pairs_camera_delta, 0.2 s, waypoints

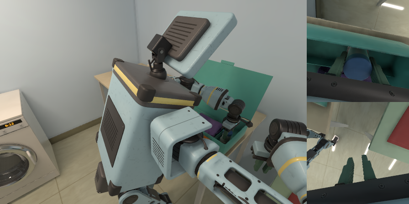R 418 259 586, 3 81 58, 95 16 -27, 20. L 450 202 916, 3 84 54, -80 35 -49, 50. Base. Camera 1547, -2 -84 -55

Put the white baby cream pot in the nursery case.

R: position x=+0 y=+0 z=+0 | L: position x=+0 y=+4 z=+3 grip=-6 | base forward=+0 left=+0 turn_left=+0.0
